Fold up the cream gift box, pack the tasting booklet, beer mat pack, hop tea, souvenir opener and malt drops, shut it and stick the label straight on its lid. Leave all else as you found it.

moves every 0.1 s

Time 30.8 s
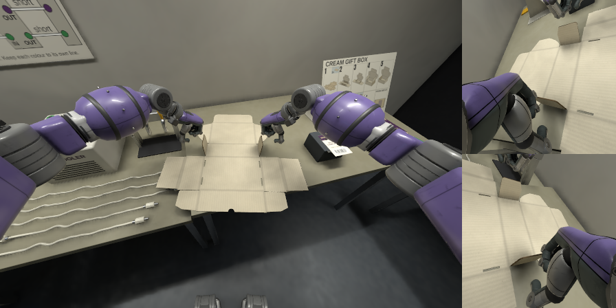C550 R541610360510599491429514569003t516515607i519533578m505534578r491531573e589557287 L461610361490599491428487432003t516484607i519468579m505466578r491469573e412549289 E500550

R542508477 L458508477
R539515475 L461514475
R538519473 L462518474
R537519472 L462519473
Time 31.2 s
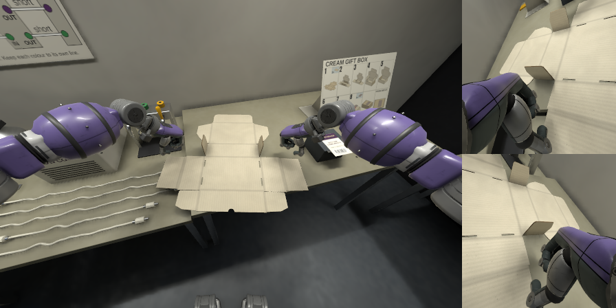C550 R559616349510599491429514569003t516515607i519533578m505534578r491531573e603558274 L444616350490599491428486432003t516484607i519468579m505466578r491469573e398551277 E500550

R537518472 L462519473e476498472
R534519475 L465520476
R521526485 L479526485
R506529496e498507498 L495529495
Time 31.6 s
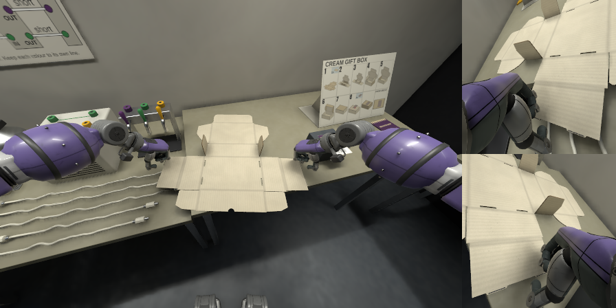C550 R570626341510599491429514569003t516515607i519533578m505534578r491531573e611558264 L432626342490599491428486432003t516484607i519468579m505466578r491469573e390551267 E500550

R500521500 L500520500
hold
L500500500
hold
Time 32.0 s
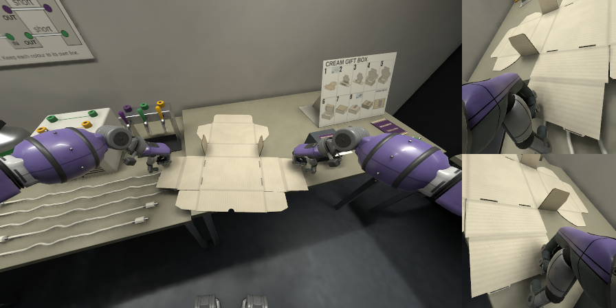C550 R570629341510599490429514569003t516515607i519533578m505534578r491531573e610559264 L433629342490599491428486432003t516484607i519468579m505466578r491469573e391553267 E500550

R499501500 L500501500
R499506501 L501505500
R499510500 L501508500
R499507500 L501506500
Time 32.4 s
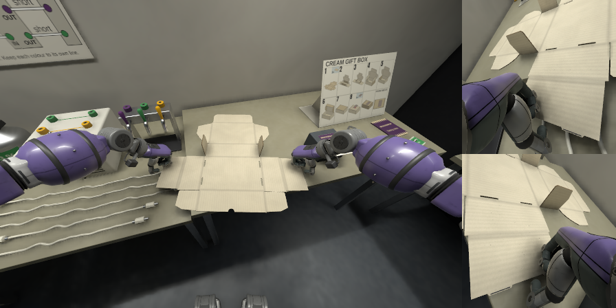C550 R570632341510599490429514569003t516515607i519533578m505534578r491531573e609561264 L433631341490599491428486432003t516484607i519468579m505466578r491469573e392554268 E500550

hold
L500501500
hold
L501500501
R497502499500501500500 L504501502500501500500
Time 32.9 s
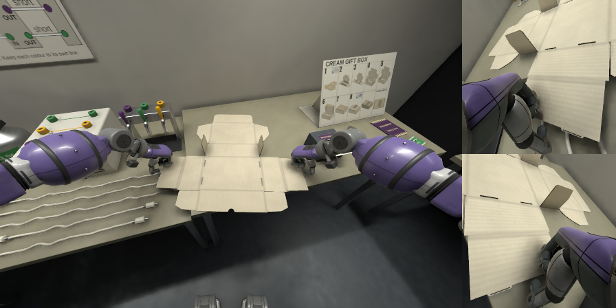C550 R570632341510599490430514570003t516515607i519533578m505534578r491531573e609561264 L433632342490599491428486432003t516484607i519468579m505466578r491469573e392555268 E500550

R495502499 L507502504
R493502499 L508501503
R493501499 L507500501
hold
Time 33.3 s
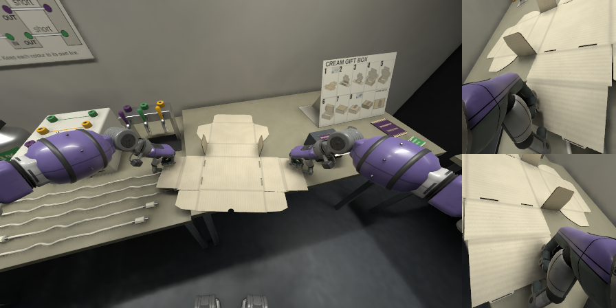C550 R568632340511599490430515570004t514515607i519533578m505534578r491531573e609561265 L436632343490599491428486432003t514485608i519468579m505466578r491469573e393555269 E500550

R496500500500500501500 L504499500
R496497500 L504496500
R495492500 L504492500t502499499
R495487500 L504488500
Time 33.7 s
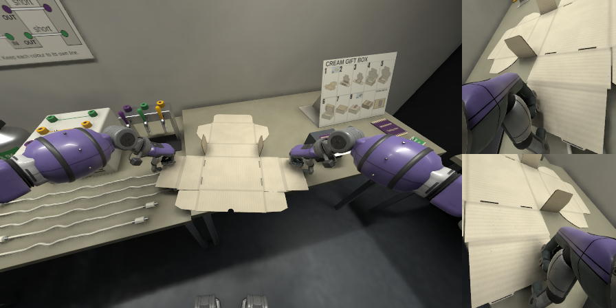C550 R567629340510599490430514570005t513514608i519533578m505534578r491531573e609560264 L436630342490599491427486433004t513486608i519468579m505466578r491469573e393555269 E500550

R494484500 L506485500
R491481500 L509481500
R488479501 L512479500
R483477501 L516477500
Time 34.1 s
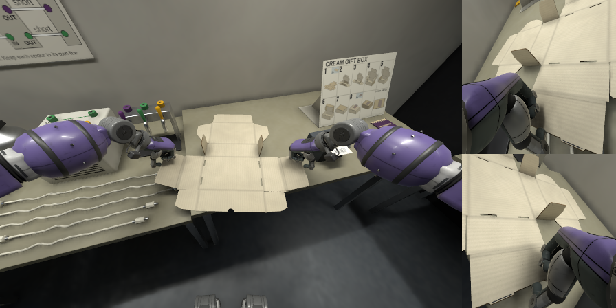C550 R564621341510599490430514570005t513513608i519533578m505534578r491531573e610558265 L439621342489599491427486433004t512486608i519468579m505466578r491469573e392552269 E500550

R478476501 L521477500e501490506
R473480500 L526480500
R469484500 L531483500
R468491501 L532491500
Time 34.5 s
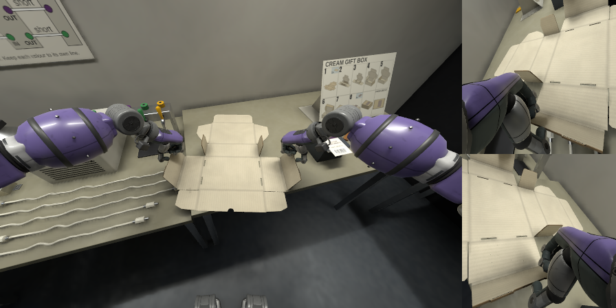C550 R553613341510599490430514570004t514515607i519533578m505534578r491531573e609557268 L450613342490599491427486433003t514485607i519468579m505466578r491469573e393549272 E500550

R473495501 L527495500
R498496500e502495501 L503494500
R524494498 L478492500
R531491491 L472491499
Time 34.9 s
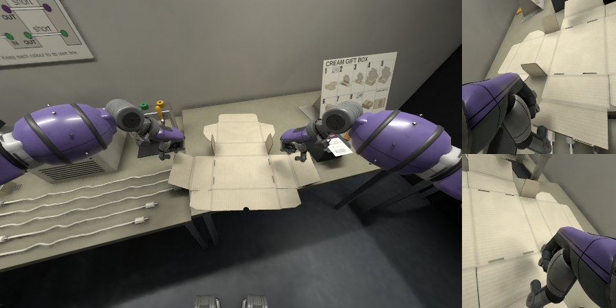C550 R556610340510599490430514570003t516515607i519533578m505534578r491531573e609555269 L448610342490599491428486432003t516484607i519468579m505466578r491469573e393548272 E500550

R522494483 L481491498
R499499474 L508495498
R477503467 L534500497e510501512
R468505464 L545502496e516502518
